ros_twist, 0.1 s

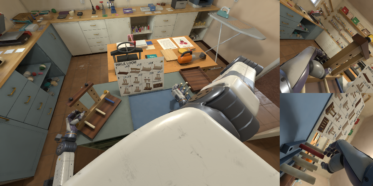R 281 -586 983, 33 -92 -20, 94 34 0, 25, tips 14 27 124, 21 66 125, 4 67 125, -13 67 122, -27 70 110. L 559 115 998, 40 -91 -10, -92 -40 -1, 16, tips 17 -31 124, 23 -62 126, 5 -62 125, -12 -63 121, -27 -59 108. Base. Camera 105 -43 1610, 45 -34 -82, -61 -79 0

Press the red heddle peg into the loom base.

right_twist: {linear: {x: -0.004, y: 0.002, z: -0.058}, angular: {x: 0.00, y: 0.00, z: 0.00}}
right_gripper: {position: 0.025}
right_thumb: {thumb_x: 0.000, thumb_y: 0.000, thumb_z: 0.000}
right_index: {index_x: 0.000, index_y: 0.000, index_z: 0.000}
right_middle: {middle_x: 0.000, middle_y: 0.000, middle_z: 0.000}
right_ring: {ring_x: 0.000, ring_y: 0.000, ring_z: 0.000}
right_little: {little_x: 0.000, little_y: 0.000, little_z: 0.000}
left_twist: {linear: {x: 0.000, y: 0.000, z: 0.000}, angular: {x: 0.00, y: 0.00, z: 0.00}}
left_gripper: {position: 0.001}
left_thumb: {thumb_x: 0.000, thumb_y: 0.000, thumb_z: 0.000}
left_index: {index_x: 0.000, index_y: 0.000, index_z: 0.000}
left_middle: {middle_x: 0.000, middle_y: 0.000, middle_z: 0.000}
left_ring: {ring_x: 0.000, ring_y: 0.000, ring_z: 0.000}
left_little: {little_x: 0.000, little_y: 0.000, little_z: 0.000}
cmd_vel: {linear: {x: 0.000, y: 0.000}, angular: {z: 0.00}}
